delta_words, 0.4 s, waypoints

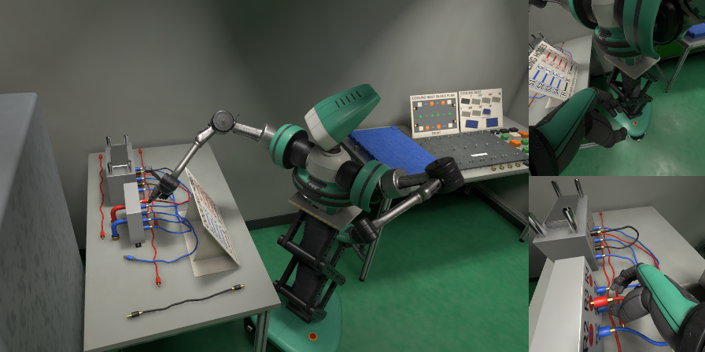R -424 1115 1405, -58 81 -6, 14 17 98, 24, tips 15 27 124, 24 65 125, 6 67 125, -10 40 62, -21 38 56. L 396 951 1001, 38 92 13, 50 -9 -86, 29, tips 15 -25 124, 24 -69 125, 7 -68 125, -10 -40 66, -21 -39 60. Base. Camera 2093, 4 56 83, 100 -8 0

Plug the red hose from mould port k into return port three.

R right 0 tipaway 0 close 4t500503500i500498500m500497500r500500504l500501504 L right 0 open 1t500500500i500500500m500499500r500500500l500499499 B500500500
